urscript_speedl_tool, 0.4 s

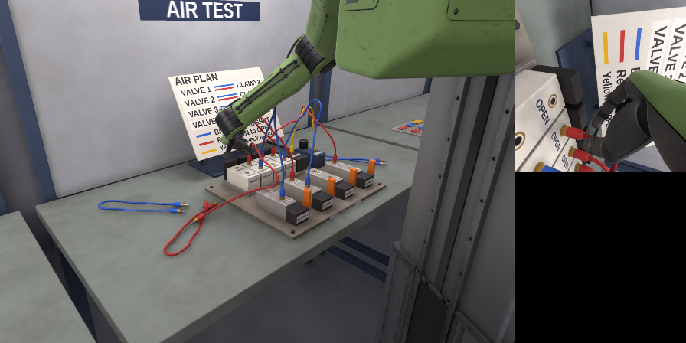R -35 382 1081, 59 60 54, -70 5 71, 1, tips 20 32 124, 21 63 126, 6 33 91, -13 75 122. Base. Camera 1361, 0 39 92, 100 0 0

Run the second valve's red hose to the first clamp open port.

speedl(in_tool([0.019, 0.003, -0.052, 0.00, 0.01, -0.01]), a=5)
rq_move(253)
set_thumb([0.000, 0.000, 0.000])
set_index([0.000, 0.000, 0.000])
set_middle([0.000, 0.000, 0.000])
set_ring([0.000, 0.000, 0.000])
set_base([0.000, 0.000, 0.000])
